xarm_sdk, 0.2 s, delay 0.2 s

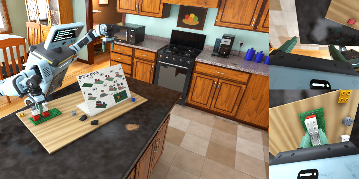R 263 -531 82, 0 0 -100, -86 51 0, 31. L 470 302 293, 0 0 -100, -47 -88 0, 110. Base. Camera 1025 -1449 831, -13 87 -47, 98 18 7
right.set_servo_cartesian([263.0, -531.3, 82.0, -179.8, 0.0, -120.5])
right.set_gripper_position(236)
left.set_servo_cartesian([470.5, 302.1, 293.0, 179.8, 0.1, -28.0])
left.set_gripper_position(850)
base.move(0.0, 0.0, 0.0)

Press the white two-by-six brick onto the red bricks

right.set_servo_cartesian([263.2, -532.2, 80.0, -179.8, 0.0, -121.0])
right.set_gripper_position(2)
left.set_servo_cartesian([470.7, 302.2, 293.2, 179.8, 0.1, -28.0])
base.move(-0.1, 0.2, 0.0)
